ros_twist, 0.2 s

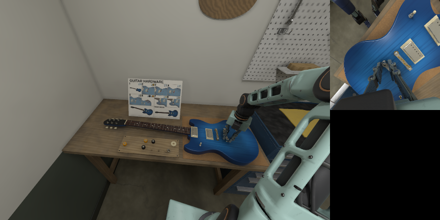R 500 -107 88, 0 0 -100, 40 92 0, 21. Base. Head 15 42. Camera 1 157 688, 72 19 -67, 26 -97 0

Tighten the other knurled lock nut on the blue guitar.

twist: {linear: {x: 0.001, y: 0.002, z: 0.002}, angular: {x: -0.01, y: 0.00, z: 0.02}}
gripper: {position: 0.010}
cmd_vel: {linear: {x: 0.000, y: 0.000}, angular: {z: 0.00}}
head: {pan: 0.00, tilt: 0.00}
